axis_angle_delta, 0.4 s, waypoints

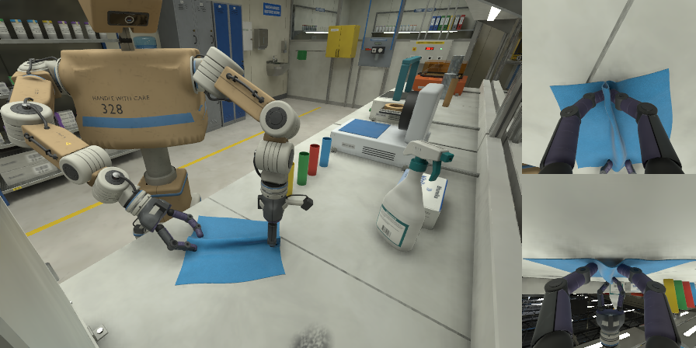R 454 208 14, 16 75 -65, -98 22 0, 28, tips 0 -25 146, 0 20 147. L 484 405 16, -1 0 -100, 98 -22 0, 0, tips 0 5 146, 0 -9 146. Camera 920 331 460, -86 9 -49, 11 99 -1

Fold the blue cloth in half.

right position: -0.3 0.0 -0.4; rotation: -0.50 0.85 0.15 0.6; gripper: 1.3; thumb: 0.0 0.8 0.0; index: 0.0 -0.9 -0.1
left position: -0.1 0.0 -0.3; rotation: -0.13 0.99 -0.06 0.2; gripper: 0.0; thumb: 0.0 -3.2 -2.3; index: 0.0 4.4 -3.4
